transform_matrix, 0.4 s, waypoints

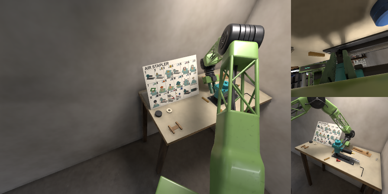R 870 24 27, -58 -45 -68, 62 -79 0, 20. Base. Head 23 45. Camera 15 227 692, 65 28 -71, 40 -92 0
matrix: 0.537 0.617 -0.575 0.870 0.420 -0.787 -0.452 0.024 -0.732 0.001 -0.682 0.027; gripper: 0.020
base: 0.000 0.000 0.000
head: 0.407 0.783

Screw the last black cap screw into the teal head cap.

matrix: 0.537 0.617 -0.575 0.865 0.421 -0.787 -0.452 0.020 -0.731 0.001 -0.683 0.026; gripper: 0.016
